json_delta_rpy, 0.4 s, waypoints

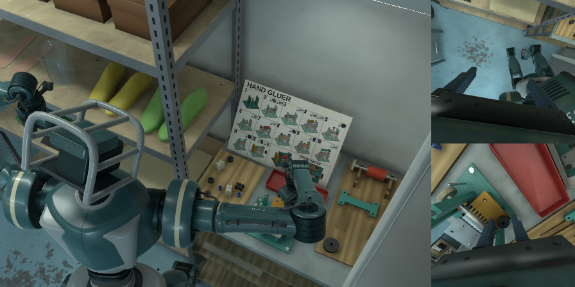R 297 -528 92, 0 -1 -100, 66 -75 0, 35. L 229 221 432, 0 0 -100, -34 -94 0, 110. Base. Camera -501 -402 1421, 61 10 -79, 14 -99 -2

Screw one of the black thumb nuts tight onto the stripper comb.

{"right": {"position": {"x": 0.4, "y": 0.2, "z": 0.4}, "rotation": {"roll": 0.0, "pitch": 0.0, "yaw": 3.1}, "grip": 0.36}, "base": {"forward": 0.1, "left": 0.3, "turn_left": 0.0}}
